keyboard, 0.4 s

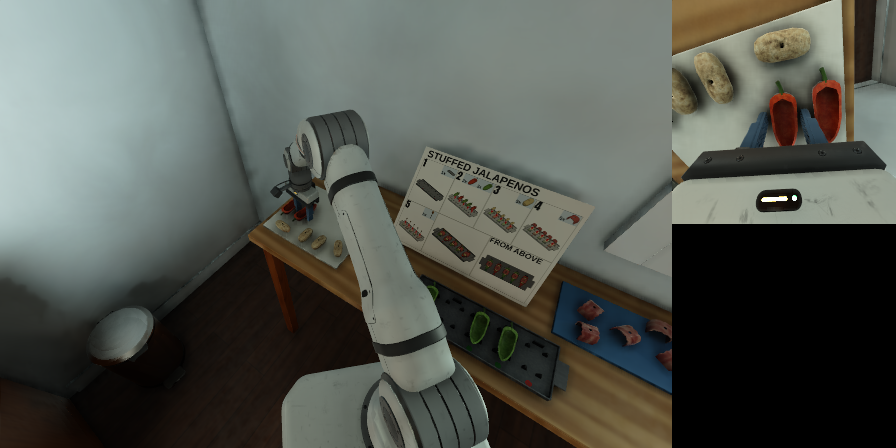R -107 723 690, 0 100 0, -71 0 71, 47. Base. Head -9 48. Camera 1568, 0 75 66, 100 0 0

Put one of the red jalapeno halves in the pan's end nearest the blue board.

> x15
